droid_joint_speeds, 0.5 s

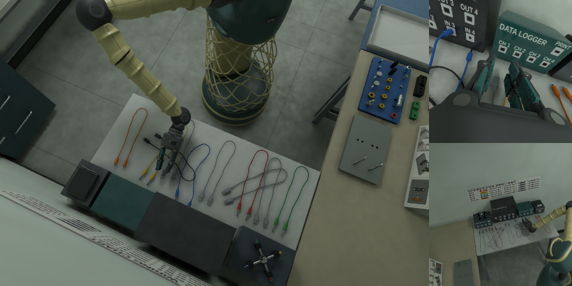R joints 151 69 -9 120 2 66 129, 662 -672 59, 73 -60 -34, -64 -77 0, 29. Torso joints 631. Base. Camera 983 -580 1175, -30 13 -95, 34 94 2

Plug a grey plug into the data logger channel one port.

[-0.17, 0.03, 0.11, -0.04, -0.06, 0.02, 0.04, 0.74, -0.003, 0.000, 0.000, 0.000]
